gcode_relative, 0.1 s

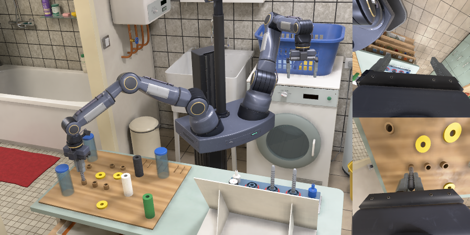R 12 -784 92, 0 0 -100, 76 65 0, 14. L 246 279 353, 17 -11 -98, 56 83 0, 110. Base. Camera 1595 -1024 1125, -80 37 -47, 46 89 -8

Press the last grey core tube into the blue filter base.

T1 G91 G1 X-0.1 Y-0.6 Z5.4 A0.0 B0.0 C0.0 S7.8
